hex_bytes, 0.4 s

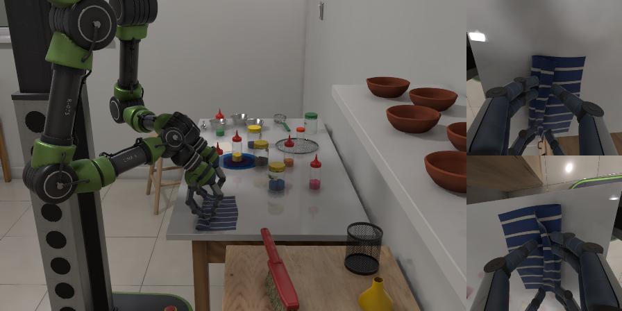R -87 689 1290, 13 99 0, -99 13 5, 20, tips 0 -19 146, 12 18 147, -12 18 147. L -82 686 1407, 11 99 -1, 99 -11 -5, 19, tips 0 18 146, 12 -17 147, -12 -17 146. Base. Camera 728, 0 37 93, 100 1 0

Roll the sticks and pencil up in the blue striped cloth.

80179781B9117F6801BDF8007BF80180084180080084480080383C81174C806800C038008468018007B98008007B3800800800800
